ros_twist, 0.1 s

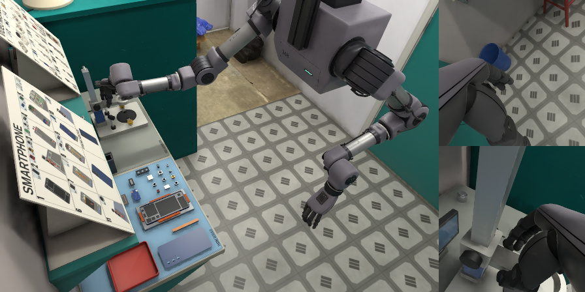R 652 -483 987, 27 -1 -96, 0 -100 1, 39, tips 14 17 124, 23 71 125, 5 72 126, -12 41 58, -28 39 53. L 82 305 826, -33 10 -94, -94 8 34, 96, tips 15 12 123, 26 -105 124, 5 -106 125, -16 -106 122, -40 -102 103. Base. Camera 768 652 1857, -36 -58 -73, -88 48 5

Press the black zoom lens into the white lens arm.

right_twist: {linear: {x: -0.023, y: 0.001, z: 0.076}, angular: {x: 0.00, y: 0.00, z: 0.00}}
right_gripper: {position: 0.043}
right_thumb: {thumb_x: 0.005, thumb_y: 0.018, thumb_z: 0.006}
right_index: {index_x: 0.000, index_y: 0.000, index_z: 0.000}
right_middle: {middle_x: 0.000, middle_y: -0.009, middle_z: 0.000}
right_ring: {ring_x: 0.001, ring_y: 0.000, ring_z: 0.019}
right_little: {little_x: -0.003, little_y: 0.003, little_z: 0.016}
left_twist: {linear: {x: 0.000, y: 0.000, z: 0.000}, angular: {x: 0.00, y: 0.00, z: 0.00}}
left_gripper: {position: 0.096}
left_thumb: {thumb_x: 0.000, thumb_y: 0.000, thumb_z: 0.000}
left_index: {index_x: 0.000, index_y: 0.000, index_z: 0.000}
left_middle: {middle_x: 0.000, middle_y: 0.000, middle_z: 0.000}
left_ring: {ring_x: 0.000, ring_y: 0.000, ring_z: 0.000}
left_little: {little_x: 0.000, little_y: 0.000, little_z: 0.000}
cmd_vel: {linear: {x: 0.000, y: 0.000}, angular: {z: 0.00}}
